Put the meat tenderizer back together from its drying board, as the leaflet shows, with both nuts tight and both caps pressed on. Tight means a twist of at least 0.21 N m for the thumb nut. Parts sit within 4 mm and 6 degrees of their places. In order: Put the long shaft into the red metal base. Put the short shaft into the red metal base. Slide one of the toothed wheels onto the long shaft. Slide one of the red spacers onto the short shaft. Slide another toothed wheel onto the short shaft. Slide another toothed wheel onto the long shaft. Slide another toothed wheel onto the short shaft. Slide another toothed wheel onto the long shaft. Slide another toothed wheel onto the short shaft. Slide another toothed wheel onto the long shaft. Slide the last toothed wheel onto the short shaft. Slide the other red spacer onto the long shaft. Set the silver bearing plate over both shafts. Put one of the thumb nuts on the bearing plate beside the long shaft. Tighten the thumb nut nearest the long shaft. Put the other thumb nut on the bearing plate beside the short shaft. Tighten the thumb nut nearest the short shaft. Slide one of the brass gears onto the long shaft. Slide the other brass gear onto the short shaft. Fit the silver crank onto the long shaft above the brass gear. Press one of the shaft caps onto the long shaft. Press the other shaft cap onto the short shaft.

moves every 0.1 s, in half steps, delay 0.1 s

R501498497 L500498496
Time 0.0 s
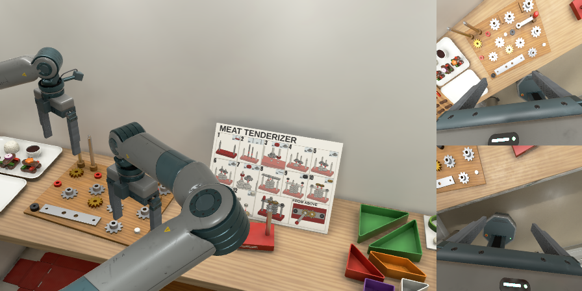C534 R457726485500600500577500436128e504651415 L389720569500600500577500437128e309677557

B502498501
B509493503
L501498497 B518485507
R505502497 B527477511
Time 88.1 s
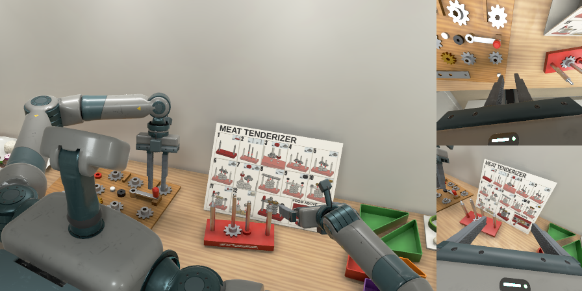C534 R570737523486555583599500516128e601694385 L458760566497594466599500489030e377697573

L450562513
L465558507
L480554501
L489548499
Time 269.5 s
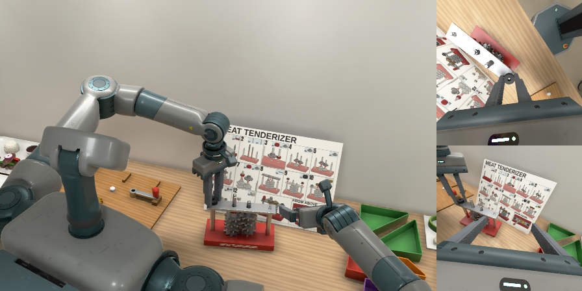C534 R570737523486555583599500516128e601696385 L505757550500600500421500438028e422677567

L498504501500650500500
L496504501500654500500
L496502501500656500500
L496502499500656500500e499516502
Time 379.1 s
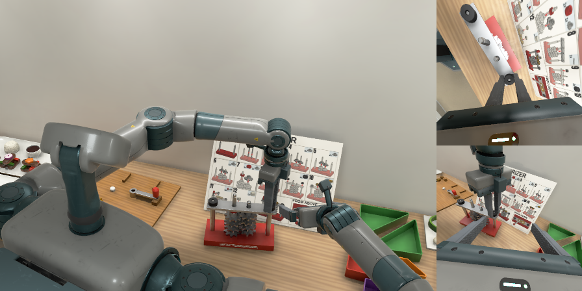C534 R570737523486555583599500516128e601694385 L548758544499600500545500589027e463689547

hold
hold
hold
hold
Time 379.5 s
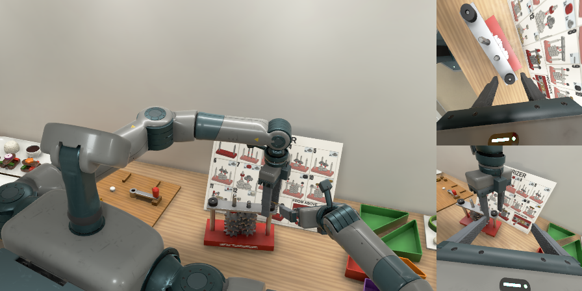C534 R570737523486555583599500516128e601694385 L548758544499600500546500589064e463689547

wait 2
L498490499
L499482498
L499468498
L498458499
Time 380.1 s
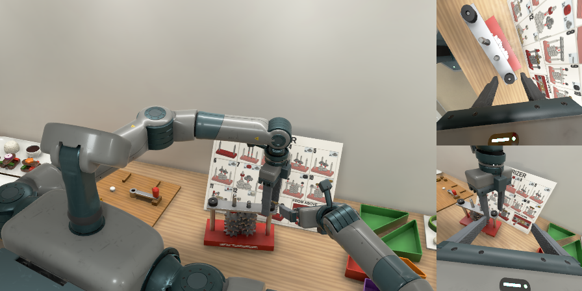C534 R570737523486555583599500516128e601694385 L549757544499600500546500589064e463688546

L492444500
L482434503499498498500
L470430510501496498500
L457432518501492498500
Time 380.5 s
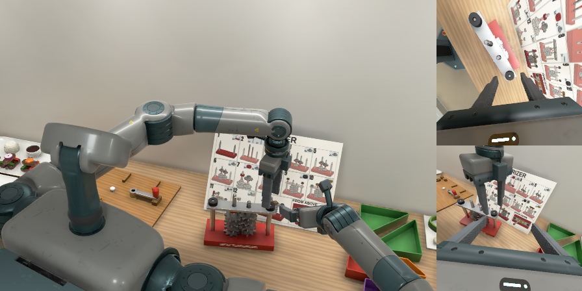C534 R570737523486555583599500516128e601694385 L548749544500600500546500589064e462684546

L441442526501490496500
L424454533499486496500
L409470539498484494500
L398482546498482494500
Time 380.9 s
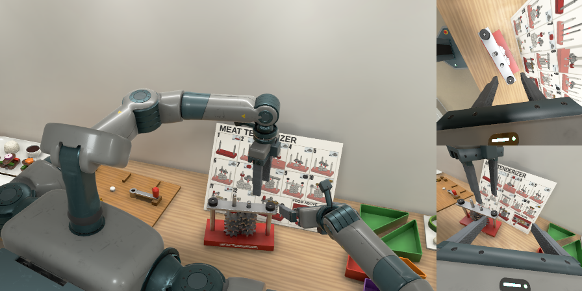C534 R570737523486555583599500516128e601694385 L539740548502600501540498591064e454679552

L389488548500480494500
L381490550500478494500
L381494550500478494500
L382498552498478494500
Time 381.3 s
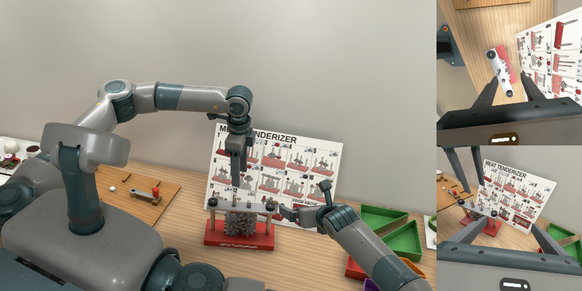C534 R570737523486555583599500516128e601694385 L522739556506600502530496595064e436677563

L383502550498478494500
L380506549498478494500
L380512549500478494500
L382518552500478494500
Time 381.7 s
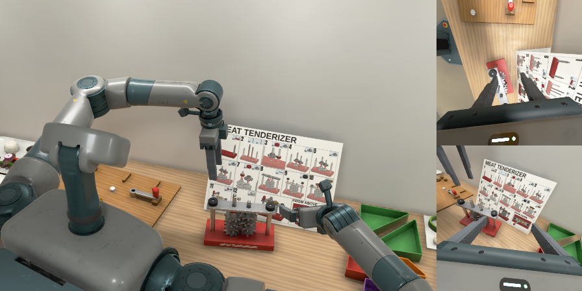C534 R570737523486555583599500516128e601695385 L504739564509600503518496598064e415678570

L383524552500480494500
L385526551500480494500e378520508
Re501498504 L385526551500480494500
L385524551500478494500
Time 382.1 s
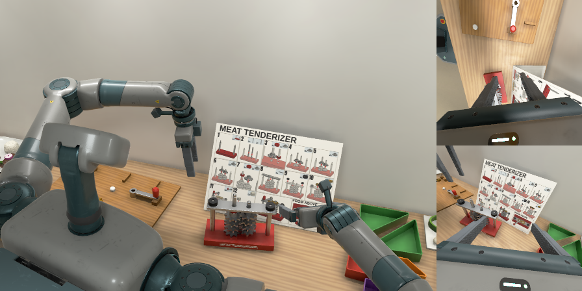C534 R570737523486555583599500516128e601695385 L487743573513599504507495600064e395682573

L385520551500478494500
L383524552498478494500
L384526554500478494500
L384528554500480494500
